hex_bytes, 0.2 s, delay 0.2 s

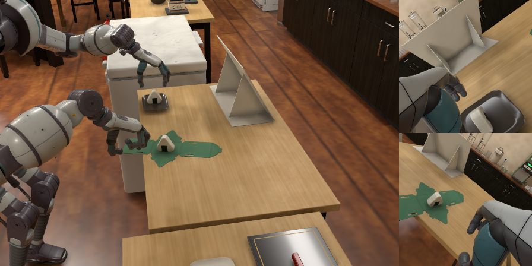R -252 781 1164, 0 100 0, 92 0 38, 26, tips 24 26 133, 25 91 135, 8 54 93. L -235 812 1782, 0 100 0, -99 0 -10, 85, tips 21 -6 153, 30 -110 154, 6 -111 154. Base. Camera 1674, -1 52 85, 100 3 0

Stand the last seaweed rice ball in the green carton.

800800800800800800C788008008008008008008008008008688018DE80080080048E800800800800800800800800800800800800
